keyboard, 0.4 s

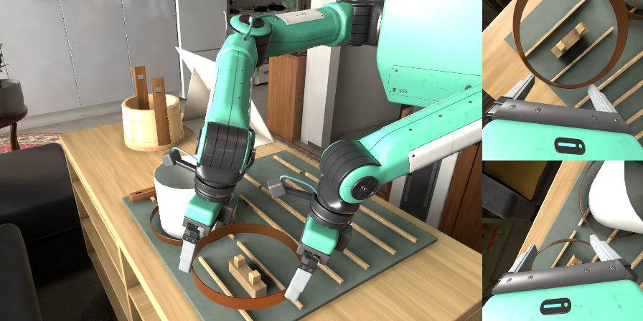R -77 459 564, -24 97 7, 29 0 96, 110. L 101 466 508, -27 96 9, 31 0 95, 110. Base. Camera 541, 0 45 89, 100 0 0

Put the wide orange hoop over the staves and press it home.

R> a1 r55 w5 k2 l7 x1 L> d1 r54 w1 i1 j2
